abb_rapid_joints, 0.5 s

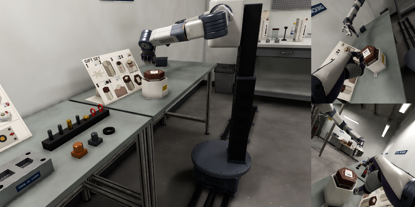R joints 75 33 -91 88 -20 42 97, 496 54 1069, -18 63 -76, 0 77 64, 56, tips 15 -2 125, 15 95 126, 6 43 74, -10 40 66, -22 39 60. L joints 45 86 -56 106 -50 58 106, 430 343 1033, 5 -17 -98, -25 95 -18, 0, tips 33 -78 94, 29 -110 121, 5 -40 64, -10 -38 59, -22 -37 55. Torso joints 786. Base. Camera 114 1513 1327, 23 -89 -39, -97 -23 -5
T_ROB_R: MoveAbsJ [74.6,33.5,-91.2,88.1,-20.4,42.1,97.0], vmax, fine, tool0;
T_ROB_R: g_MoveTo 56.4;
T_ROB_R: Set_thumb [14.7,-2.1,124.7];
T_ROB_R: Set_index [15.0,95.4,125.8];
T_ROB_R: Set_middle [6.3,43.3,73.9];
T_ROB_R: Set_ring [-10.1,40.5,65.9];
T_ROB_R: Set_little [-21.6,39.1,59.6];
T_ROB_L: MoveAbsJ [44.8,86.3,-56.5,105.6,-50.1,58.3,106.4], vmax, fine, tool0;
T_ROB_L: g_MoveTo 0.0;
T_ROB_L: Set_thumb [32.7,-77.7,94.1];
T_ROB_L: Set_index [28.7,-110.1,121.3];
T_ROB_L: Set_middle [5.3,-40.2,64.1];
T_ROB_L: Set_ring [-9.5,-37.6,58.8];
T_ROB_L: Set_little [-22.0,-37.4,54.8];
Set_torso [785.6];
Set_base [0.0,0.0,0.0];

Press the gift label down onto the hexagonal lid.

T_ROB_R: g_MoveTo 56.1;
T_ROB_R: Set_thumb [14.8,-1.5,124.6];
T_ROB_R: Set_index [14.3,94.9,125.6];
T_ROB_R: Set_middle [6.3,43.9,73.3];
T_ROB_R: Set_ring [-10.1,40.2,65.3];
T_ROB_R: Set_little [-21.4,39.1,59.0];
T_ROB_L: MoveAbsJ [44.5,89.5,-55.9,103.0,-46.1,61.8,101.8], vmax, fine, tool0;
T_ROB_L: Set_thumb [32.7,-77.6,94.1];
T_ROB_L: Set_index [28.6,-109.9,121.2];
T_ROB_L: Set_middle [5.3,-40.2,64.0];
T_ROB_L: Set_ring [-9.5,-37.6,58.7];
T_ROB_L: Set_little [-21.9,-37.2,54.4];
Set_base [0.0,0.1,0.0];
